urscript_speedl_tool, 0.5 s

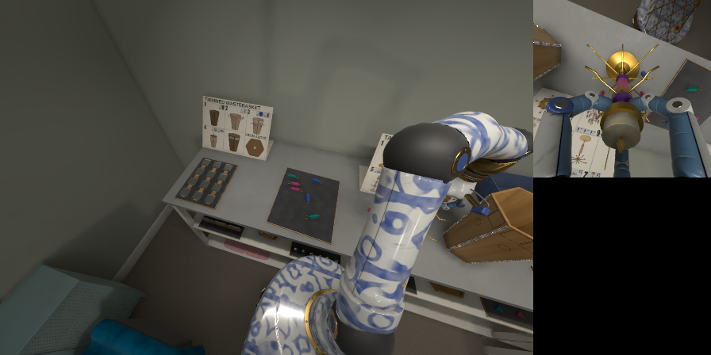R 530 517 298, 1 100 0, -89 1 46, 23, tips 0 -23 133, 16 9 134, -15 8 134. Base. Head 20 52. Camera 1608, 0 79 62, 100 0 0

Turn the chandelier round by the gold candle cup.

speedl(in_tool([-0.001, 0.001, -0.025, 0.00, 0.00, 0.00]), a=5)
rq_move(245)
set_thumb([0.000, 0.001, -0.005])
set_index([-0.011, -0.008, -0.009])
set_middle([0.014, -0.007, -0.009])
set_base([0.000, 0.000, 0.000])
set_head([0.00, 0.00])
